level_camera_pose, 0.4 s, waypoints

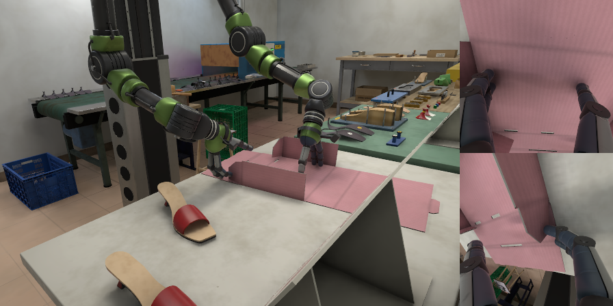R -10 374 902, 30 92 26, -69 40 -60, 105, tips 0 -93 136, 12 20 147, -12 37 147. L 236 397 919, 0 100 0, -56 0 -83, 126, tips 0 75 145, 12 -74 146, -12 -74 146. Base. Camera 1213, -1 34 94, 100 4 0
R498593475530592526431540440105t500500500i500500500m500500500 L559599480500600500444500417126t500500500i500500500m500500500 B500500500

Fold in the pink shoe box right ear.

R505593478536591519419540457100i500490498 L559600480500600500444500417126t500499500i500501501m500502501
